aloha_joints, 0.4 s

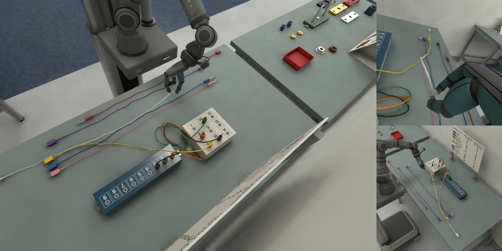R joints -59 24 -53 108 -24 69 152, 443 -41 167, 35 -22 -91, -57 -82 -3, 3, tips 13 29 104, 13 51 105, 6 38 53. Torso joints 579. Base. Camera 804 -329 747, -33 36 -87, 62 78 10
[-1.037, 0.416, -0.918, 1.894, -0.414, 1.203, 2.658, 0.04, 0.013, 0.029, 0.104, 0.013, 0.051, 0.105, 0.006, 0.038, 0.053, 0.579, 0.000, 0.000, 0.000]

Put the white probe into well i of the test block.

[-1.191, 0.353, -1.022, 2.032, -0.683, 0.939, 2.762, 0.00, 0.013, 0.033, 0.102, 0.014, 0.046, 0.104, 0.006, 0.038, 0.054, 0.578, 0.000, 0.000, 0.000]
